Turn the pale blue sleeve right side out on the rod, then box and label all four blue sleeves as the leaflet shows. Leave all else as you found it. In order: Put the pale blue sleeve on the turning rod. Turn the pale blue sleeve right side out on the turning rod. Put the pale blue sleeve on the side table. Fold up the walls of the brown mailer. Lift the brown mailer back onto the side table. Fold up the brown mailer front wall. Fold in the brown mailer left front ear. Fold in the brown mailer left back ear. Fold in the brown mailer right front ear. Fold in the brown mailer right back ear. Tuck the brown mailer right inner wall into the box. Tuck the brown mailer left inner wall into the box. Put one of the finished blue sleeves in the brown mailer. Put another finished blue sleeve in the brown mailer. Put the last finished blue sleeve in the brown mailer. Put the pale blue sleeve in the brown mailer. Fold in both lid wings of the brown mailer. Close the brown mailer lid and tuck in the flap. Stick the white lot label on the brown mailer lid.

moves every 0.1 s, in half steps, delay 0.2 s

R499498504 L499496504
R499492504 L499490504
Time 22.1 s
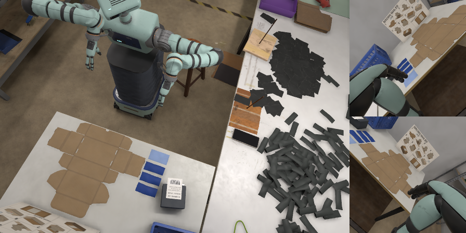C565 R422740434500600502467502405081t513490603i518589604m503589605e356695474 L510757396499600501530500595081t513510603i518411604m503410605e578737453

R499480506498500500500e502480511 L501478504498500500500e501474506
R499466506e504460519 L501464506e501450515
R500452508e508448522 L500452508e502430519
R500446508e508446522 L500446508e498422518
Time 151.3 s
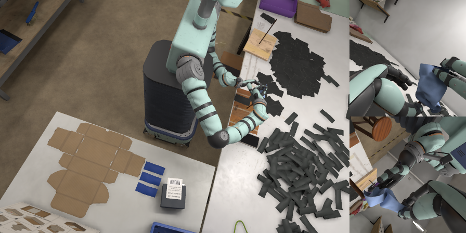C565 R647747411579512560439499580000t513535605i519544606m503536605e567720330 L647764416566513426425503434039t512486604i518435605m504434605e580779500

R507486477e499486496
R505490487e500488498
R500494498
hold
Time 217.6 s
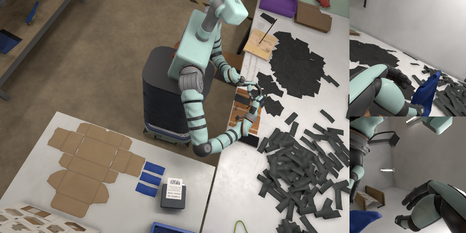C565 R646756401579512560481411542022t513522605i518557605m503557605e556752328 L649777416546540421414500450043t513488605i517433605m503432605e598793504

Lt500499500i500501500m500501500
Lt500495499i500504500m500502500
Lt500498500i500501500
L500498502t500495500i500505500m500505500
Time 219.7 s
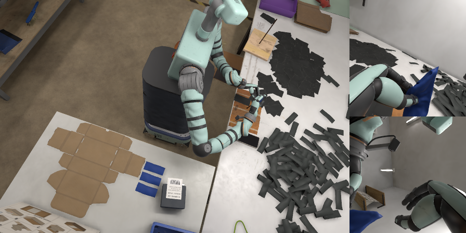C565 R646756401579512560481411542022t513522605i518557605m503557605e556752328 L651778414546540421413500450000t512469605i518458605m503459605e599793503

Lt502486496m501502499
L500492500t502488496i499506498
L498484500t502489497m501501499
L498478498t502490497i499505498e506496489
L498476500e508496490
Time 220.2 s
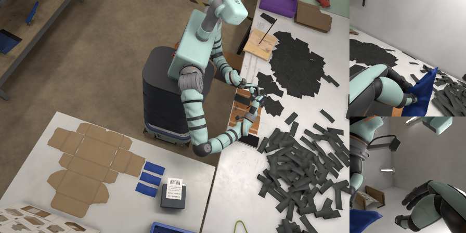C565 R646756401579512560481411542022t513522605i518557605m503557605e556752328 L650777414546540421413500450000t512468605i518458605m504459605e599793502

L498476500i500505498e504496489
L498476500t502490497e503498486
L498474498e505496487
L500476498
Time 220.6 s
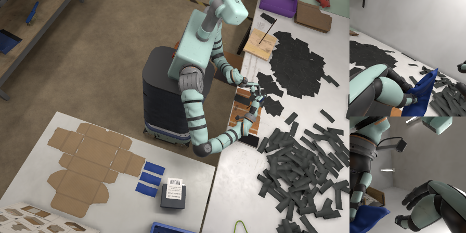C565 R646756401579512560481411542022t513522605i518557605m503557605e556752328 L650772414546540421413500450000t512469605i518459605m504458605e600792499

L503474497
L503474497i499504499
L500482498
hold
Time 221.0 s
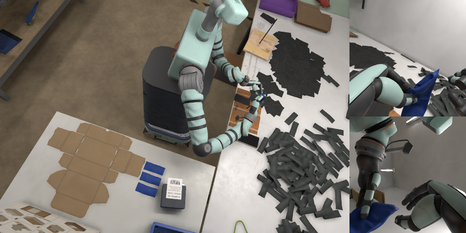C565 R646756401579512560481411542022t513522605i518557605m503557605e556752328 L651767413546540421413500450000t512469605i518459605m504459605e600791496

Lt502491497
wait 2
L500488500
L500474498
L501468496
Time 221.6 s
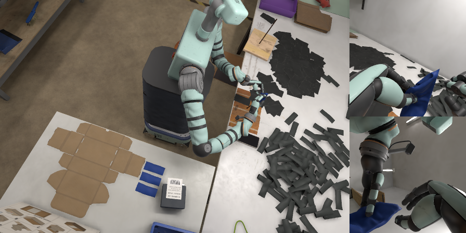C565 R646756401579512560481411542022t513522605i518557605m503557605e556752328 L651767413546540421413500450000t512468605i517458606m504458605e600791495

L501470494e510492480
L501472494e516490483
L503474497e519490486
L506482493e521488490
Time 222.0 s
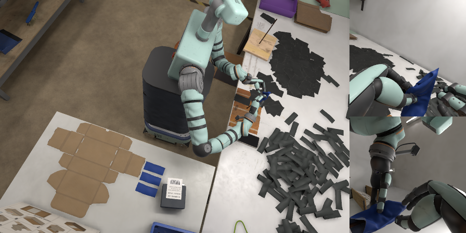C565 R646756401579512560481411542022t513522605i518557605m503557605e556752328 L651761411546540421413500450000t512468605i517458605m504458605e602789490

L507492487e522488492
L508498483e518488492
L507502485e512492492
L506500491
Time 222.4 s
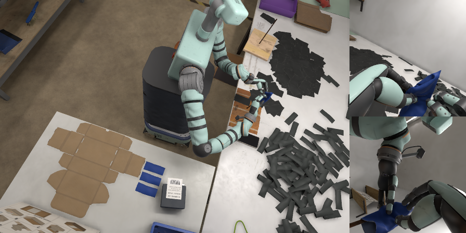C565 R646756401579512560481411542022t513522605i518557605m503557605e556752328 L653758409546540421414500450000t512468605i517458605m504458605e606787488

hold
hold
L497496503
hold
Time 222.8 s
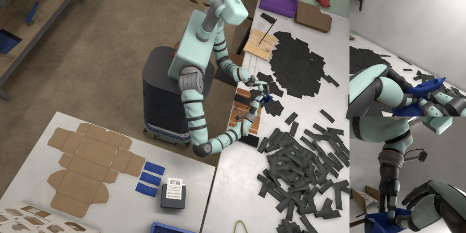C565 R646756401579512560481411542022t513522605i518557605m503557605e556752328 L654759407546540421413500450000t512468605i517458605m504458605e607786487

hold
L500498502
L500506502m500502500
L499512504t502492498
L499514506i500504499
L499514504
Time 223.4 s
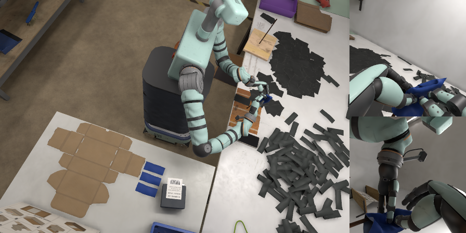C565 R646756401579512560481411542022t513522605i518557605m503557605e556752328 L654760407546540421413500450000t512468605i517458605m504458605e606786488

L497514503
L495514505
L497514505
L499514504
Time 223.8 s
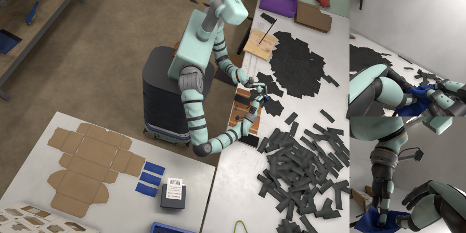C565 R646756401579512560481411542022t513522605i518557605m503557605e556752328 L654764407546540421413500450000t512468605i518458605m504459605e605788491

L501514504t501492498e508500512
L499514506
L497508505
hold
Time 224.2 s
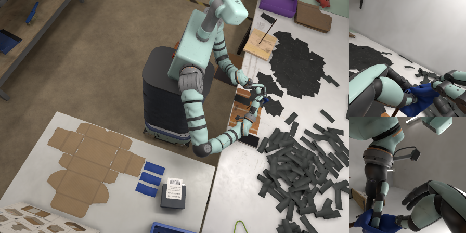C565 R646756401579512560481411542022t513522605i518557605m503557605e556752328 L654768407546540421413500450000t512469605i518458605m504459605e606788493

hold
L497488505t501491497i499505498
L497482505
L497478505t501490497
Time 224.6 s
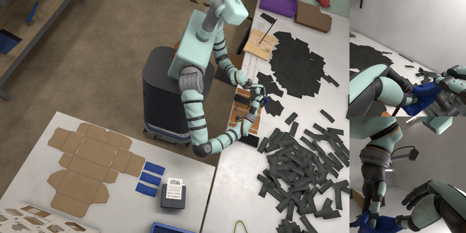C565 R646756401579512560481411542022t513522605i518557605m503557605e556752328 L654768407546541421413500450000t512468605i518458605m504459605e606788493

L494476507
L494476507
L497476505
L499476506m500502499
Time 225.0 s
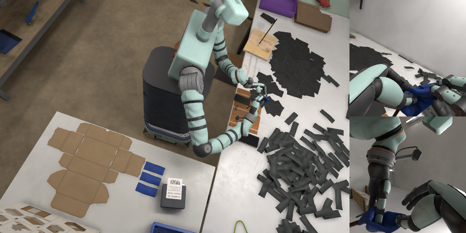C565 R646756401579512560481411542022t513522605i518557605m503557605e556752328 L654764408546540421413500450000t512469605i518459605m504459605e605788491

L499478504
L500486502e509494496
hold
hold
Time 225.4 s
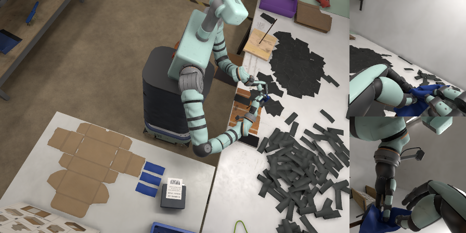C565 R646756401579512560481411542022t513522605i518557605m503557605e556752328 L654760408546540421413500450000t512469605i518459605m504459605e605787489

hold
L492494510
L486494519
L485498521
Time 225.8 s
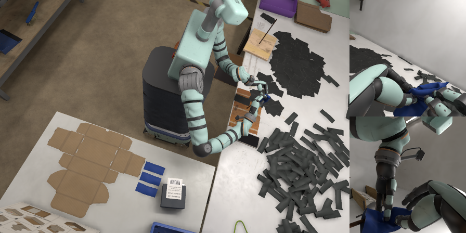C565 R646756401579512560481411542022t513522605i518557605m503557605e556752328 L654760408546540421414500450000t512469605i518459605m504459605e606787489

L488502520
L490506516
L494512511t502491498i500504499
L497516505
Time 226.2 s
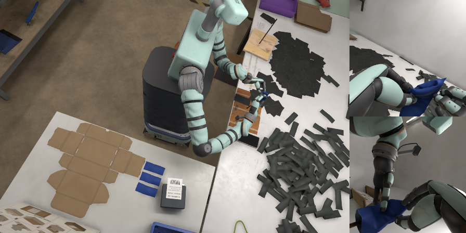C565 R646756401579512560481411542022t513522605i518557605m503557605e556752328 L651761413546540421413500450000t512469605i518459605m504459605e603789493

L497518503
L498518502t501491497i499505498
L500514500e508498510
L502506500i499506498
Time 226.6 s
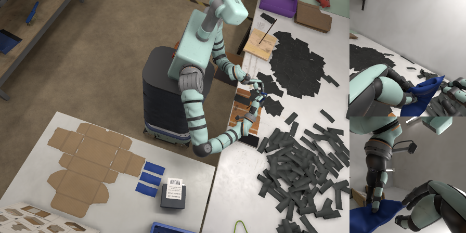C565 R646756401579512560481411542022t513522605i518557605m503557605e556752328 L650765413546540421413500450000t512468605i518457606m504458606e603790495

hold
Lm500503499
hold
hold
L500498500t501494498i499503499m500500499
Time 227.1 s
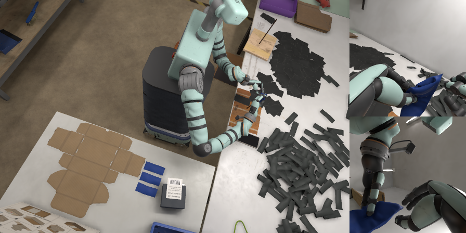C565 R646756401579512560481411542022t513522605i518557605m503557605e556752328 L651766413546540421414500450000t512468605i518458606m504459606e604790496

L500500498t501499499i500496500m500495499
L501500496t501502499i500492500m500492500
L501498494t501503499i500490500m500493500
L504498493t501504500i500491500
L506498491i500497499
L506500491i500502499
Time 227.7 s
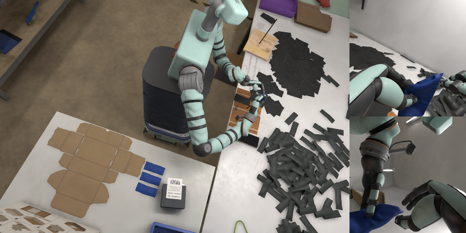C565 R646756401579512560481411542022t513522605i518557605m503557605e556752328 L651767412546540421413500450007t512470604i518450606m504451605e604789495

L504500493
Lt500499500
L500496502
hold
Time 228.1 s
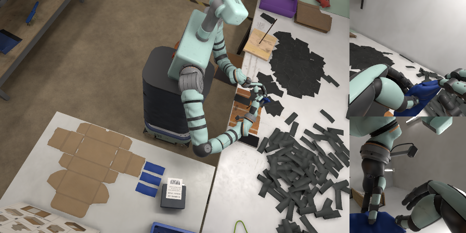C565 R646756401579512560481411542022t513522605i518557605m503557605e556752328 L652767409546540421413500450009t513472605i518450605m504450605e605789494

hold
Lt500497500i500501500m500502500
Lt500495500i500503500m500505500
Lt500495500
Lt500494499i500504500m500505500
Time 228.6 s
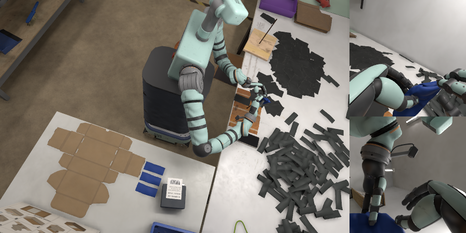C565 R646756401579512560481411542022t513522605i518557605m503557605e556752328 L653767409546540421413500450007t513471605i518451605m504451605e605789494

Lt500493500i500504501m500506500
Lt500494499i500504500m500506499
Lt500497499i500506499m500507499
Lt500493498i500503499m500504498
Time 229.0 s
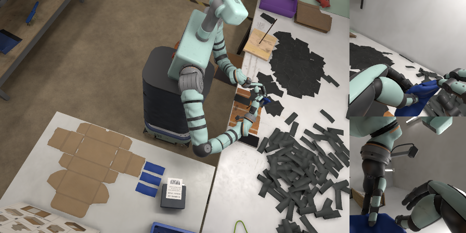C565 R646756401579512560481411542022t513522605i518557605m503557605e556752328 L652767409546540421413500450002t513469606i518454606m504455607e605789494

Lt500489497i499504498m500504497
hold
L497498503
L495504505
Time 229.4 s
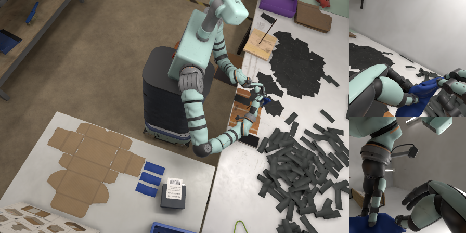C565 R646756401579512560481411542022t513522605i518557605m503557605e556752328 L653767409546540421414500450001t513470606i517456606m503456606e605789494

L495512505
L495516505
L495516505
L495516505
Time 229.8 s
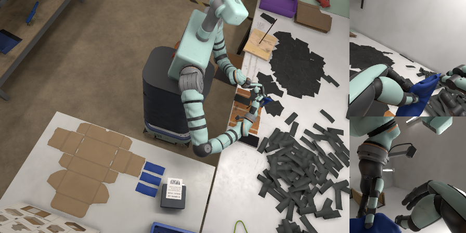C565 R646756401579512560481411542022t513522605i518557605m503557605e556752328 L653769409546540421414500450001t513469606i517456606m503456606e604789495

L497516505
L497518505e505500513
L497518505e505500513
L495518505e502502511
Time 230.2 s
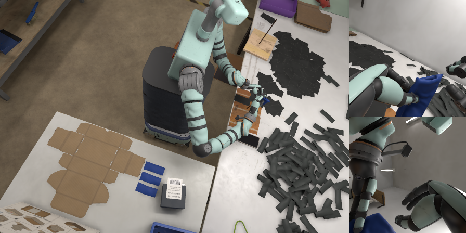C565 R646756401579512560481411542022t513522605i518557605m503557605e556752328 L652773410546540421414500450001t513469606i517456606m503456606e604790498

L495516505
hold
hold
L495500503
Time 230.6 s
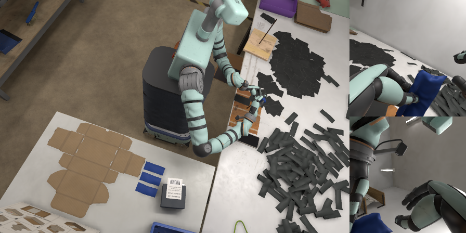C565 R646756401579512560481411542022t513522605i518557605m503557605e556752328 L652777410546540421414500450001t514469606i517456606m503456606e604790499

L495504503
L497508503
L497510505
L495510505
L497512503
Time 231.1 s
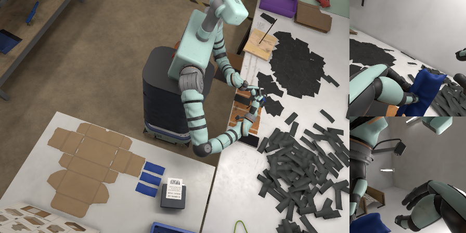C565 R646756401579512560481411542022t513522605i518557605m503557605e556752328 L652778410546540421414500450001t514469606i517456606m503456606e604790500

L497512503
L497508503
hold
hold
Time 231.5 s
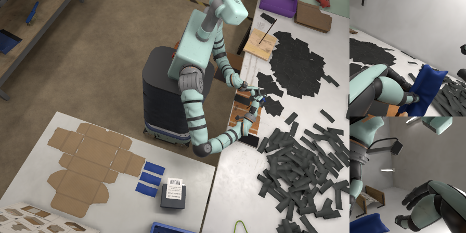C565 R646756401579512560481411542022t513522605i518557605m503557605e556752328 L652779411546540421414500450001t515469606i517456606m503456606e604791501

L500492502
L500480500
L500472498
L500468500e509494488
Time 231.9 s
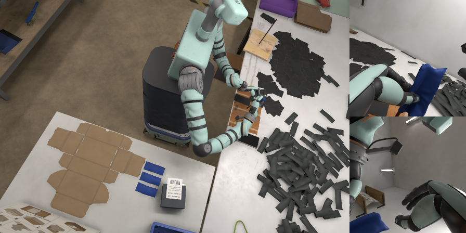C565 R646756401579512560481411542022t513522605i518557605m503557605e556752328 L652779410546540421414500450000t513469606i517456606m503456606e603791500

L500468500e511492488
L498470500
L498480502
hold
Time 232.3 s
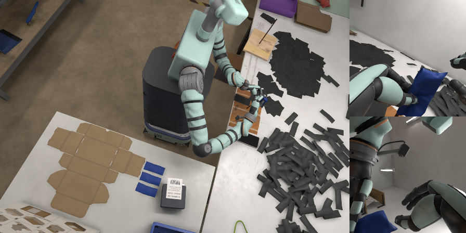C565 R646756401579512560481411542022t513522605i518557605m503557605e556752328 L653773410546540421414500450000t511469606i517457606m503457606e604790497

hold
hold
hold
R482482490t500497500i500502500m500502500 L498480500t502487497i500505498m500504499
R466466478 L498468498t502486496i500506498m500504498
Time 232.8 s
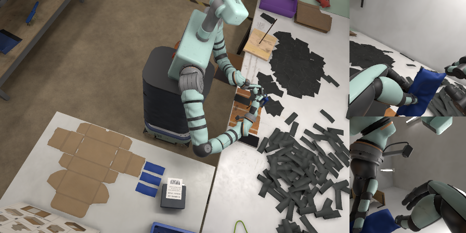C565 R646756401579512560481411542022t513522605i518557605m503557605e556752328 L653772410546540421413500450000t511469606i517457606m503457606e604789497

R459462473t500492500i500507500m500507500 L498462498m500504498
R461464473t500498500i500502500m500502500 L500460498t503485496m501505498e510490480
R463464474t500494500i500506500m500506500 L500460498
R465462474t500498500i500502500m500502500 L500458498
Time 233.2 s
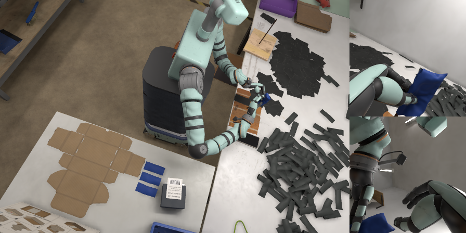C565 R638749395579512560482411542032t512517605i518562606m503562605e548744324 L653765409546540421413500450000t510469606i518457606m503457606e605788493

R464462476t500493500i500507500m500507500 L502452500
R465466480t500491500i500508500m500508500 L500444500i499506498e519482467
R478478489 L500438498e539470471
R492492498 L503436497e545464473
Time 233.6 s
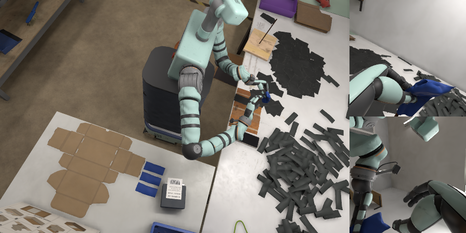C565 R631742390579512560482411542041t512513605i518566606m503567605e541737321 L653757408546540421413500450000t511467606i518458606m504457606e605787488

L502434498e545460473
L500436500i500506498e539462471
L498458502e522476482
L498484502
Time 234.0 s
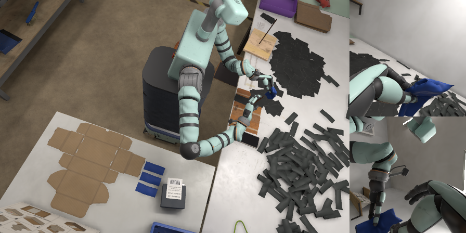C565 R630741389579512560482411542052t512507605i518572606m503572605e538734321 L654741407546540421413500450000t511467606i517458606m504457606e616777480

hold
hold
hold
hold
B498500495
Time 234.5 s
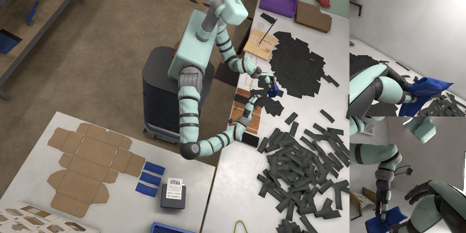C565 R630741389579512560481411542052t512506605i518572606m503572605e538734321 L654740407546540421413500450000t511467606i518458606m504457606e617776479

B495500486
B491501476
B487502467
B483502458
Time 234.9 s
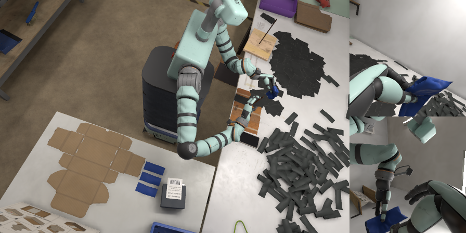C565 R625741386581512557483411543052t512506605i518572606m503572605e531734322 L650740403543540419412500453000t511467606i518458606m504457606e615776477

B480502449
B478502441
B475503435
B473503430
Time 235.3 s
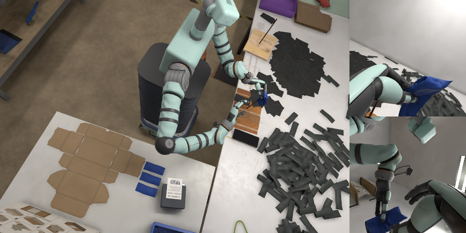C565 R605741377589512544490411545052t512506605i518572606m503572605e503734328 L632740390530540414406500467000t511467606i518458606m504457606e610776469

B471504426
B470504422
B470504421
B470504420
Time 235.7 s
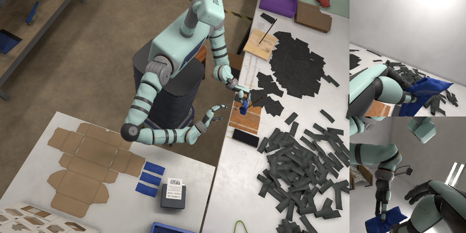C565 R574741370597512523500411546052t512506605i518572606m503572605e463734345 L604740377510540409401500489000t511467606i518458606m504457606e599776458

B470504421
B470504424
B472504427
B474503431
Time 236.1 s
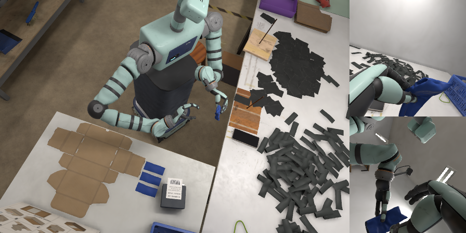C565 R541741370599512499511411544052t512506605i518572606m503572605e427734373 L571740370488540409401500513000t511467606i518458606m504457606e586776450

B476503438
B478503444
B481502451
B484501460
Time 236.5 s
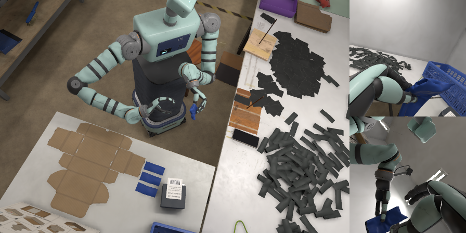C565 R517741376598512482519411542052t512506605i518572606m503572605e408734394 L546740370472540413405500530000t511467606i518458606m504457606e577776447

B488501469
B492501479
B496500489
B500499494
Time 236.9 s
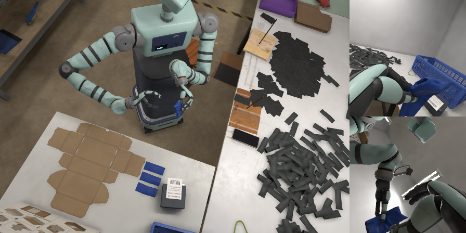C565 R501741382595512470523411539052t512506605i518572606m503572605e393734417 L529740373462540417409500541000t511467606i518458606m504457606e567776445

B503496488
B506491476
B509485463
B511481452
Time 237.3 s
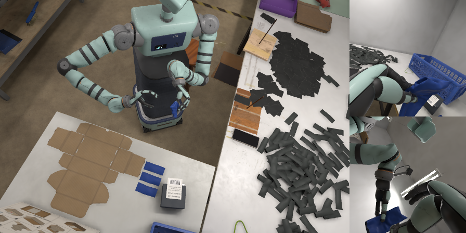C565 R495741381593512466525411538052t512506605i518572606m503572605e388734420 L524740370458540418411500546000t511467606i518458606m504457606e563776440

B513477442
B515474434
B516472429
B517471426
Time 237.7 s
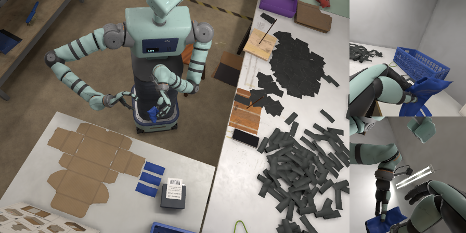C565 R471741376587512453530411534052t512506605i518572606m503572605e374734429 L498740362447540425418500558000t511467606i518458606m504457606e551776428

B517471425
B516471427
B515473432
B514476439
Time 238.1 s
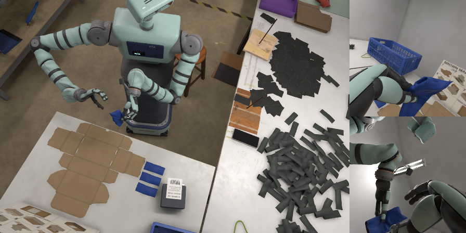C565 R430741377573512433538411525052t512506605i518572606m503572605e348734455 L452740356430540441436500576000t511467606i518458606m504457606e517776406

B512480448
B509484458
B507488470
B504494484
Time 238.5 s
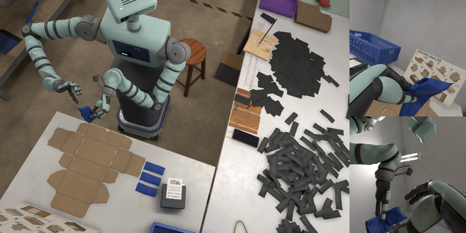C565 R405741383561512422542411519052t512506605i518572606m503572605e336734474 L423740359421540453449500586000t511467606i518458606m504457606e496777397

hold
hold
hold
hold
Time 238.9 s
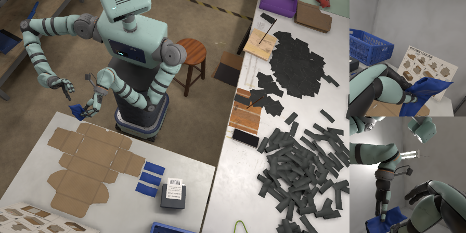C565 R401741385559512420542411518052t512506605i518572606m503572605e334734477 L419740360420540455451500587000t511467606i518458606m504457606e492777396

hold
R482514500512498501500t500505500i500496500m500496500 L550514488493502486500
R465528501526498503500t501504500i500498500m500499500 L602530473485504472500e600522472
R463532500530498504500t500502500m500498500 L621532468484506468500e626514465
